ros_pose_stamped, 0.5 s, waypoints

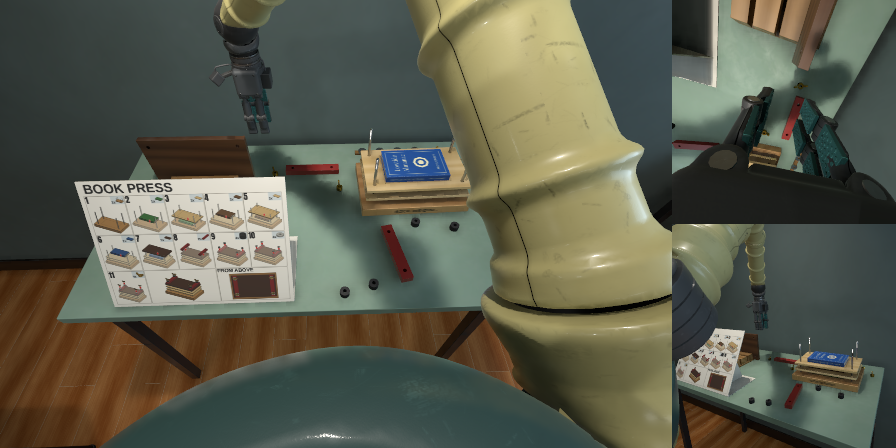R 869 -9 236, 0 -1 -100, 98 -22 0, 38. Head -14 52. Camera 124 -19 723, 60 -15 -78, -25 -97 0
pose: {position: {x: 0.8686, y: -0.0086, z: 0.2359}, orientation: {x: 0.781, y: 0.624, z: -0.005, w: 0.003}}
gripper: {position: 0.0378}
head: {pan: -0.251, tilt: 0.902}

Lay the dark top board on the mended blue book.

pose: {position: {x: 0.9177, y: 0.1520, z: 0.2180}, orientation: {x: 0.784, y: 0.621, z: -0.002, w: 0.001}}
